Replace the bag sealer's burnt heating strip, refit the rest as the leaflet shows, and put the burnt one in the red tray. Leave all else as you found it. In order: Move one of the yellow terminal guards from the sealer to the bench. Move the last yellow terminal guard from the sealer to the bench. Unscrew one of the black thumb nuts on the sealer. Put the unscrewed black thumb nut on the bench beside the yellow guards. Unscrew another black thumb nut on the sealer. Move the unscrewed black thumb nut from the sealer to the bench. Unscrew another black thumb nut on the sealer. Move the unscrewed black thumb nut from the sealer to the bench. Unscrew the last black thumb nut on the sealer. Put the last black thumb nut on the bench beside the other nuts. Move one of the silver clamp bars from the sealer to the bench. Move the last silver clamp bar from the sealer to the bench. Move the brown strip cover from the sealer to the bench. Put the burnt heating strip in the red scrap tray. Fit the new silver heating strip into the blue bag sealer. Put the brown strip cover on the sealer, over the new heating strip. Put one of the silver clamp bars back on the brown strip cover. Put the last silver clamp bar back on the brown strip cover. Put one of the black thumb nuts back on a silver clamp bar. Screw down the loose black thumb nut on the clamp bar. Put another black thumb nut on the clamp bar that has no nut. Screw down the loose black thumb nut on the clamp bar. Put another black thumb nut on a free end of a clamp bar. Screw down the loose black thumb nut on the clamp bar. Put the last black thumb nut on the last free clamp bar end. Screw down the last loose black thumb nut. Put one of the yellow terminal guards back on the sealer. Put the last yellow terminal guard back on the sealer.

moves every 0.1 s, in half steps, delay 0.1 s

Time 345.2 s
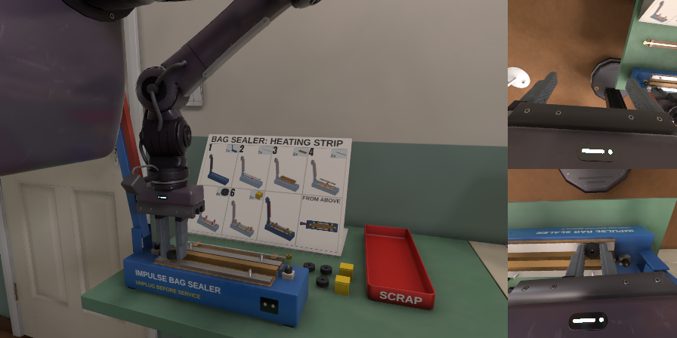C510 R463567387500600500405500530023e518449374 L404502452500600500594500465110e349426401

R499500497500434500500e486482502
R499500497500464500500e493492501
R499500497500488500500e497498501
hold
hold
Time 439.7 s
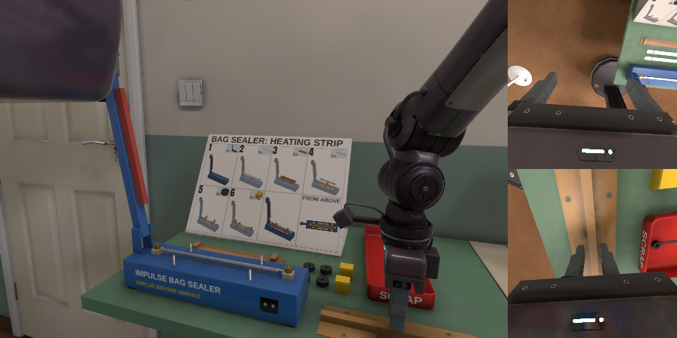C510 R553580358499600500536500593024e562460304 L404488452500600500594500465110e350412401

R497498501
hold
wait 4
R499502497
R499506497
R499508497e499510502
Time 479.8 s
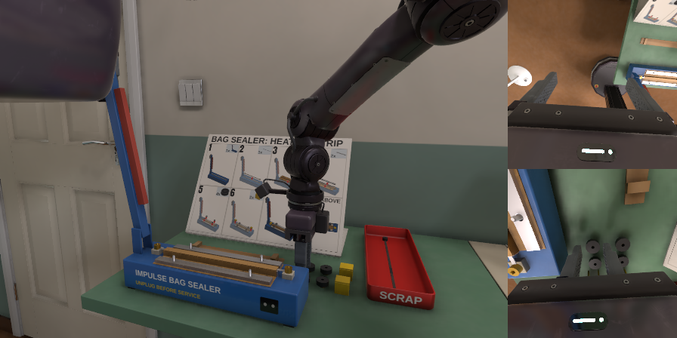C510 R524580397500600500536500593033e553468342 L404488452500600500594500465110e349412401

hold
hold
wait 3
R499500497
R501502498
R501506498
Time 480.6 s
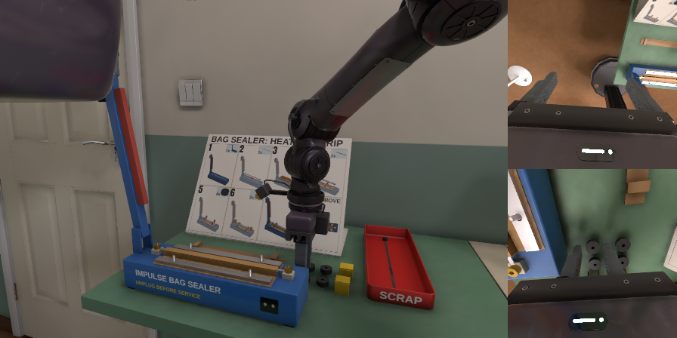C510 R524580397500600501536500593033e553469341 L404488452500600500594500465110e349412401

R501508498
R501508498
R501508498
R501510498
R501508498
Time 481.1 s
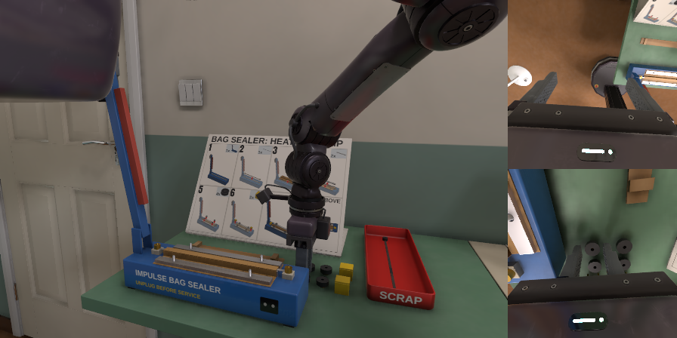C510 R525583397500600500536500593033e552470342 L404488452500600500594500465110e349412401

R501506498
R501504498498500499500
hold
hold
hold
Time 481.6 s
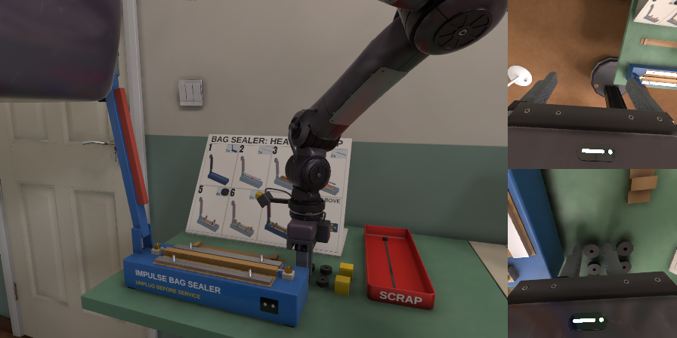C510 R525584397500600500536500593033e552471342 L404488452500600500594500465110e349412401

hold
R499498497500500500496
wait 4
R498498499503500499496
hold
R501500498500500500496
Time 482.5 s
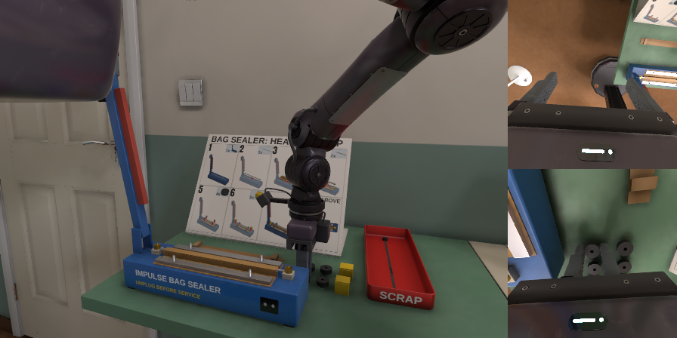C510 R525584397500600500536500593025e552471342 L404488452500600500594500465110e349412401

hold
R501500498500500500496
hold
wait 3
R499494497
R499486497e499488506
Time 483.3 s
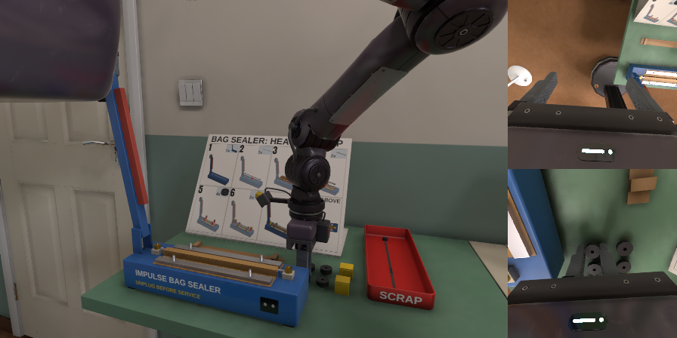C510 R525584397500600500536500593023e552471342 L404488452500600500594500465110e349412401

R501474498
R499464497500498500500
R493458496500488500500
R488458496500474500500
R487460496500468500500
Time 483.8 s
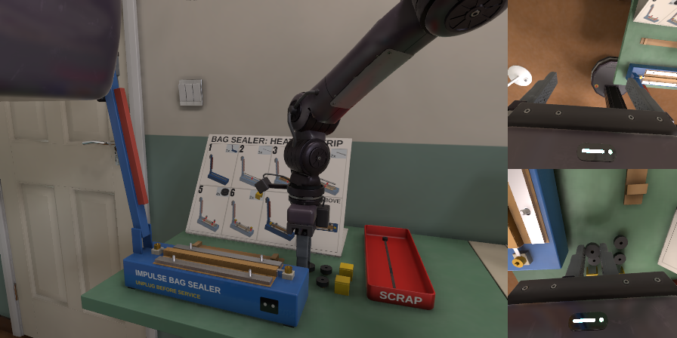C510 R524575396500600501529499596023e553466341 L404488452500600500594500465110e349412401

R487460496500466500500
R486458497500466500500
R485460495498466499500
R479470496500464500500
R473480496500464500500
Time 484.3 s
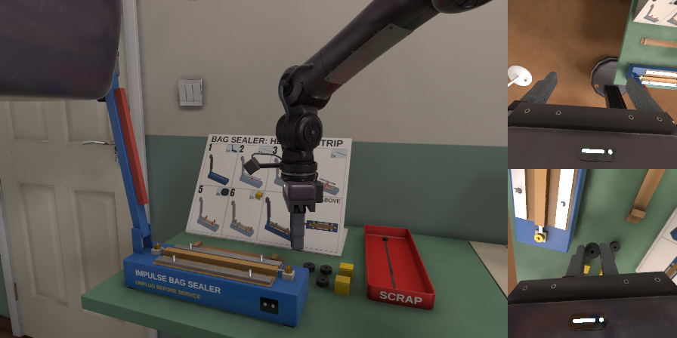C510 R520565396500600500496500600023e555460340 L404488452500600500594500465110e349412401

R468488493500466500500
R465490494500466500500e489490522
R465490494500464500500
R465492494500466500500
R464492491500466500500
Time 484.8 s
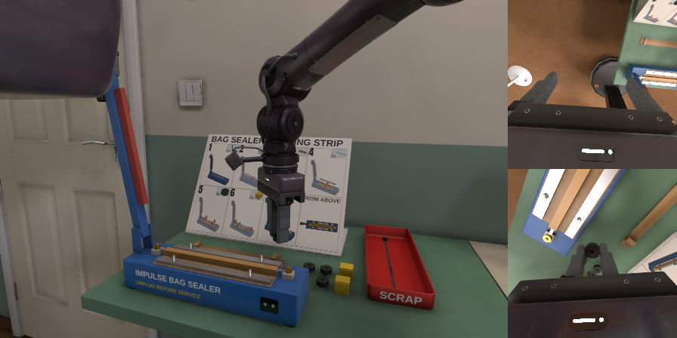C510 R511562395500600500463500593023e553457344 L404488452500600500594500465110e349411401

R466490492500464500500
R466490492500466500500
R466492492500466500500
R466492492500464500500
R466492492499466502500
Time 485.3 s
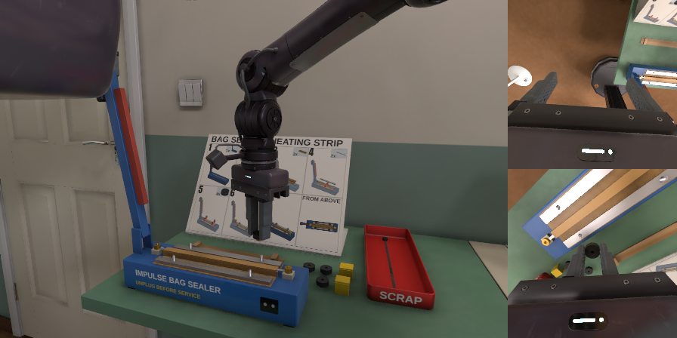C510 R502560393500600500437500577023e550456348 L404488452500600500594500465110e349412401

R462496492499466502500e482490527
R459498493500466500500e479496530
R457498492500466500500e477502529
R456500489500466500500e477500529
R457502492502464501500
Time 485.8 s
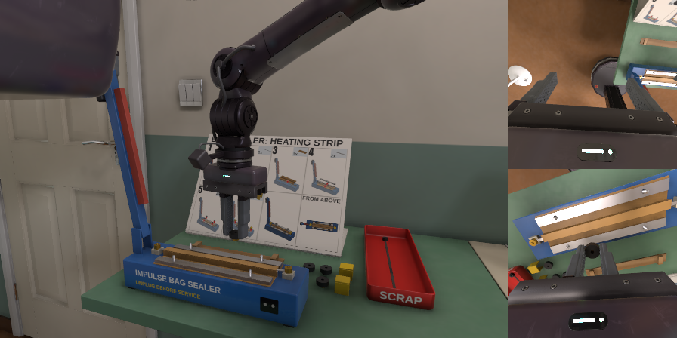C510 R490559391500600499413500549023e546455355 L404488452500600500594500465110e349411401

R457500492502464501500
R457498492500466500500
R457500492500466500500
R457500492500466500500
R457500492500466500500
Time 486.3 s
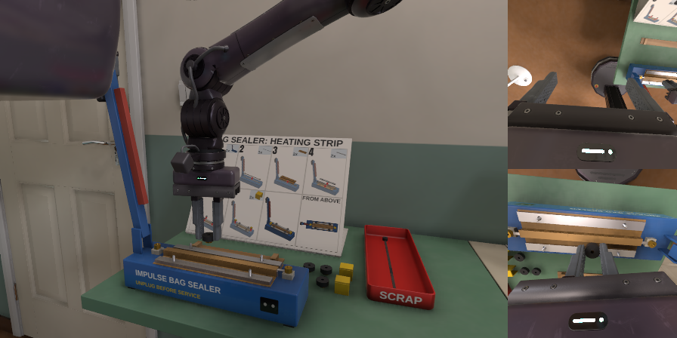C510 R479559390500600500402500520023e538455363 L404488452500600500594500465110e349412401

R459500493500464500500
R460500491500466500500
R460502491502468501500
R462504490502472501500
R473508491500484500500
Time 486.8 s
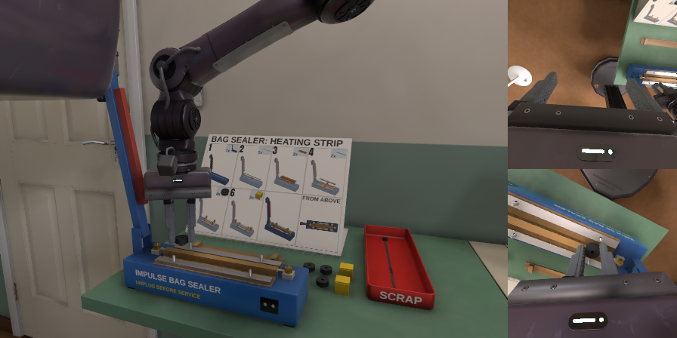C510 R467560388500600500401500487023e530456370 L403488452500600500594500465110e349412401

R485512495
R495514497
R499512497e494502504
R501506498
R501502498
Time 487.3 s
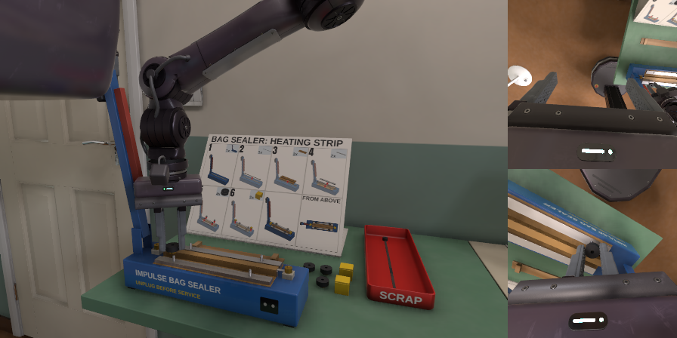C510 R463563387500600500402500480023e525458372 L404488452500600500594500465110e349412401

hold
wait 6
R502500496
R503502495
hold
hold
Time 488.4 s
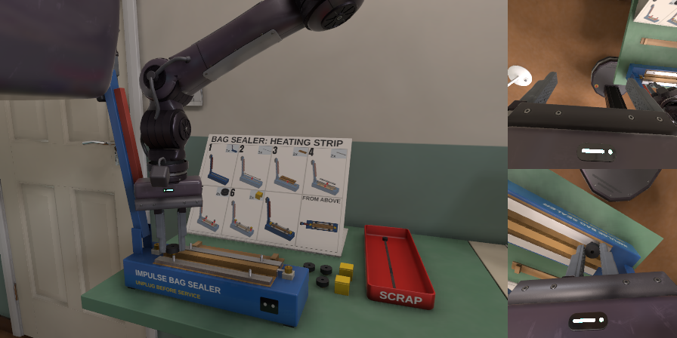C510 R463564387500600500402500480023e525458372 L403488452500600500594500465110e349412401

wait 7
R504500497
hold
hold
R501500498
R501502498
R499502497
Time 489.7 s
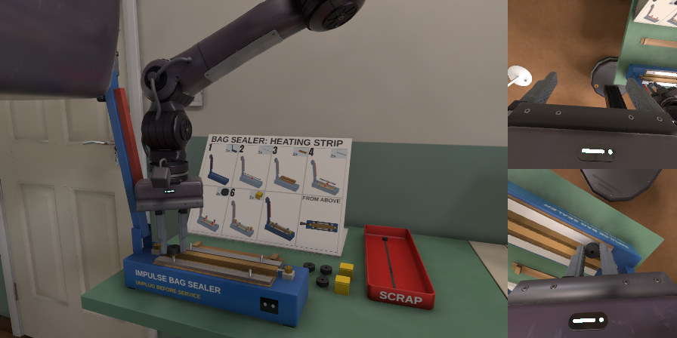C510 R463564387500600500402500480023e525458372 L403488452500600500594500465110e349412401

R499502497
R502502496
R502502496
R501502498
R501504498
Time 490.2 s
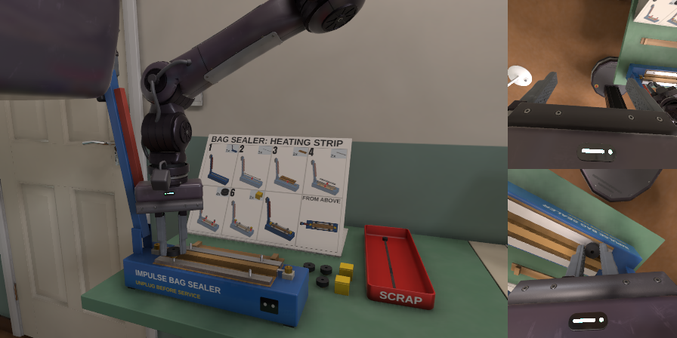C510 R463565387500600500402500480023e525459372 L403488452500600500594500465110e349412401

hold
R500502496
R500502496
R501504498
R501504498
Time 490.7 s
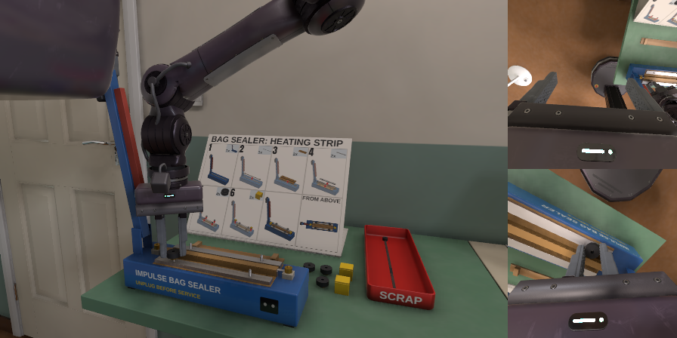C510 R463566387500600500402500480023e525459372 L403488452500600500594500465110e349412401

R501498498
hold
hold
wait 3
R502500496500518500500
R502500496500536500500
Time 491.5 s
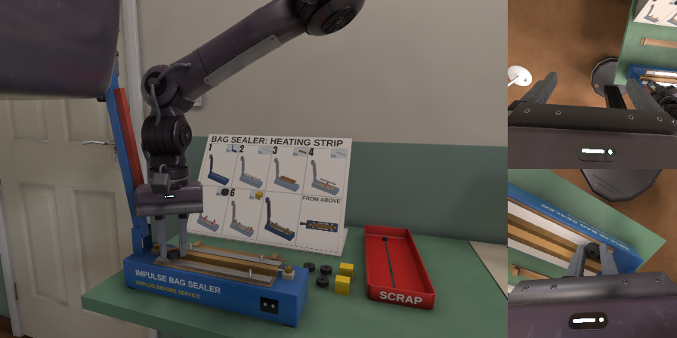C510 R463566387500600500402500480023e525459372 L403488452500600500594500465110e349412401

R502500496499552502500
R499502497500564500500
R499502497500568500500
R501502498500570500500
R501502498500570500500
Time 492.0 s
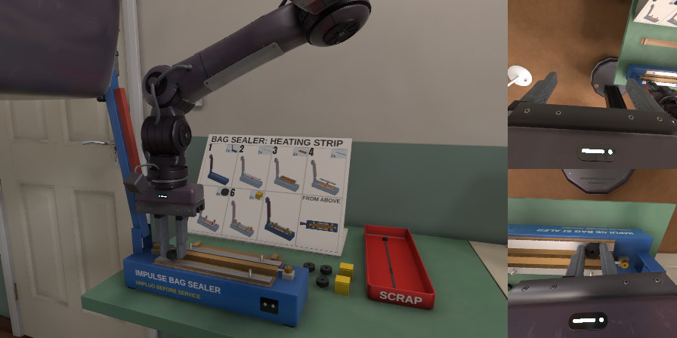C510 R463566387500600500403500524023e527464371 L403488452500600500594500465110e349412401

R501502498500570500500
R501502498500570500500e503514495
R501502498502570501500
R501502498500568500500
R501502498500568500500e500506500
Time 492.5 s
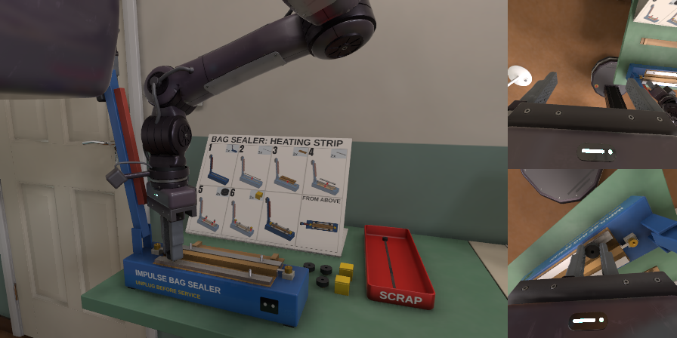C510 R463566387500600500440500580023e528469369 L403488452500600500594500465110e349412401

R501502498500570500500e498494504
R501502498500570500500e498502499
R501502498500570500500e500508496
R501502498500570500500e498498504
R501502498500568500500e498498504
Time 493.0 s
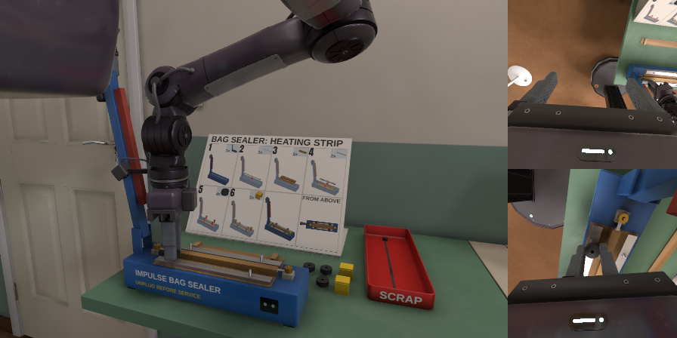C510 R463566387500600500509500600023e528470368 L403488452500600500594500465110e349411401

R501502498500568500500e502510496
R501502498500570500500e498502499
R501500498500570500500e496494503
R501502498500568500500e500502500
R501502498500568500500e502510496
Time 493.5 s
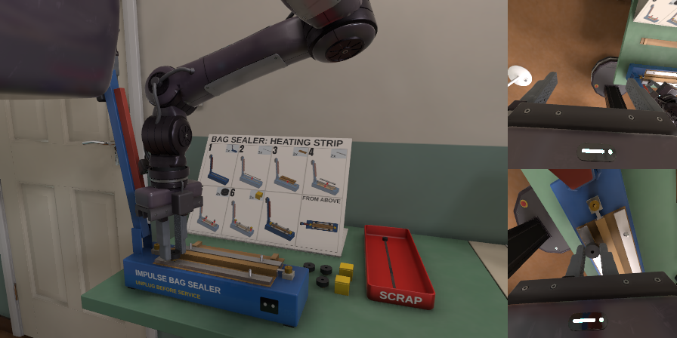C510 R463566387500600500564500577023e528470368 L404488452500600500594500465110e349411401

R501502498500570500500e499498502
R501502498500568500500e499496502
R501500498500556500500e502506496
R501500498500544500500e503510495
R501500498500524500500
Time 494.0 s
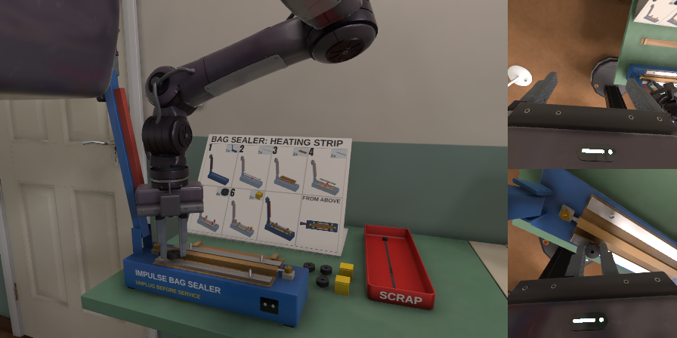C510 R463566387500600500598500522023e529471368 L403488452500600500594500465110e349411401

R501500498500508500500
hold
hold
hold
R501498498
R501496498
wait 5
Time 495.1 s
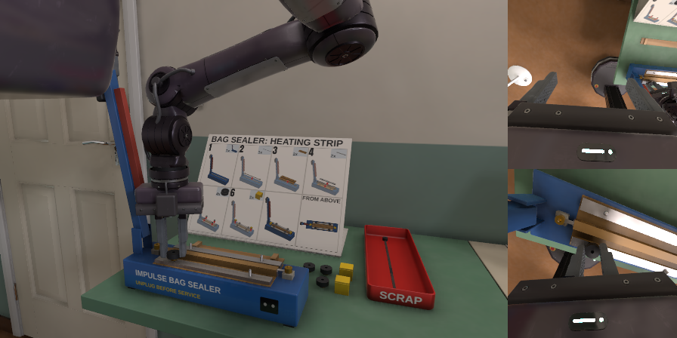C510 R463566387500600500600500506023e529471368 L403488452500600500594500465110e349411401

R501498498
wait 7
R501498498500500500514
R501498498500500500509
hold
hold
hold
hold
R502500496500494500500
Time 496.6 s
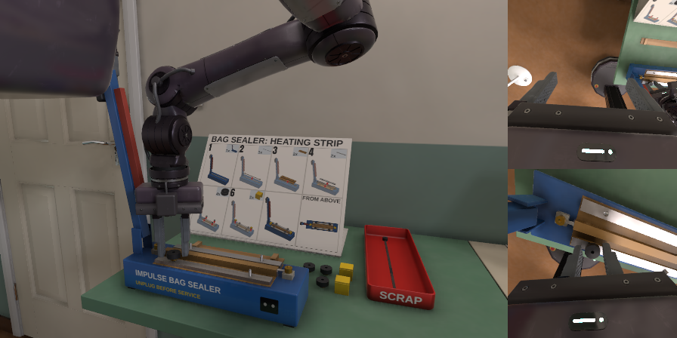C510 R463566388500600500600500506032e529471368 L403488452500600500594500465110e349411401

R502498496502470501500
R502496496502444501500
R500496496500420500500
R499498497500404500500e491472513
R501498498500398500500e491468513
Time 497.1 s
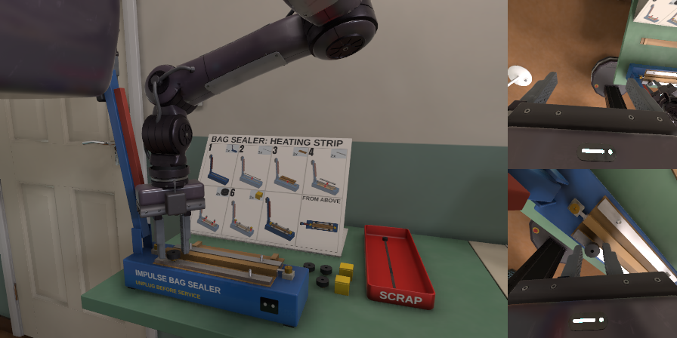C510 R463566387500600500589500545032e528469368 L404488452500600500594500465110e349411401

R501498498500396500500e489470513
R499500497500396500500e489472513
R500500496500396500500e488472512
R502498496500398500500e488468512
R502498496500398500500
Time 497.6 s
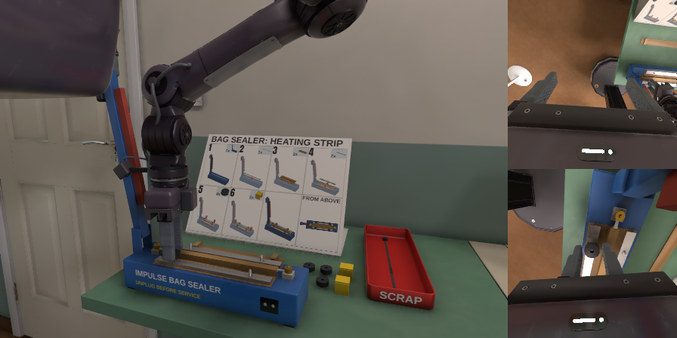C510 R463566388500600500500500600032e525460372 L403488452500600500594500465110e349411401

R502498496500396500500
R499498497500396500500
R501500498500398500500e479466512
R502500496500396500500e477466511
R501498498500396500500e486476506
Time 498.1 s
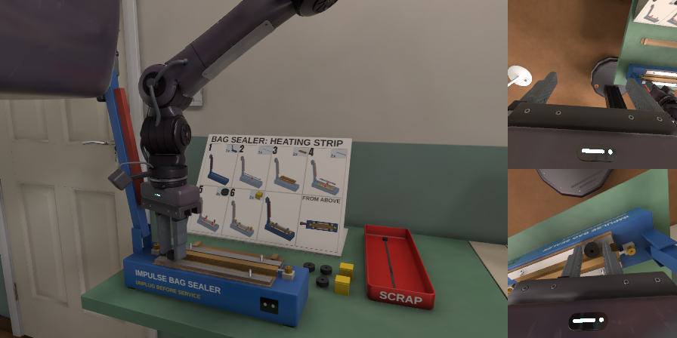C510 R463566387500600500416500554032e520452375 L403488452500600500594500465110e349412401

R500498496500402500500e495492502
R499498497501416503500 Le506496505
R502500496499436502500e497496501
R503498499500466500500e503506499
hold
